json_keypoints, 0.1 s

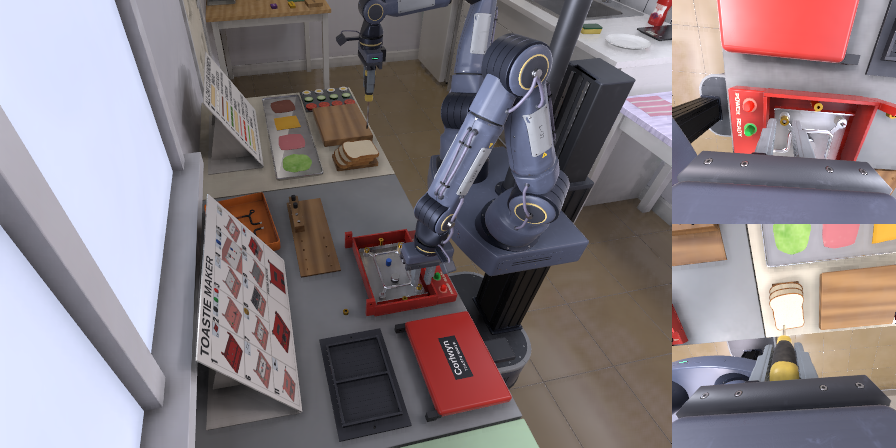R 320 -353 1110, 0 0 -100, 0 -100 0, 29. L 330 238 879, 0 0 -100, 100 0 0, 22. Base. Camera 662 840 1691, -14 -71 -69, -98 20 -1
{"right": {"points": [319.5, -353.2, 1230.1, 319.7, -328.7, 1110.1, 319.6, -377.9, 1110.1]}, "left": {"points": [330.0, 238.1, 998.9, 351.1, 237.6, 878.9, 309.1, 237.5, 878.9]}, "base": [0.0, 0.0, 0.000]}

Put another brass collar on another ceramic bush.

{"right": {"points": [319.2, -353.3, 1230.4, 319.4, -343.1, 1110.4, 319.4, -363.5, 1110.4]}, "left": {"points": [338.9, 237.5, 1028.0, 360.0, 238.3, 908.0, 318.0, 238.2, 908.0]}, "base": [-0.1, -0.1, 0.000]}
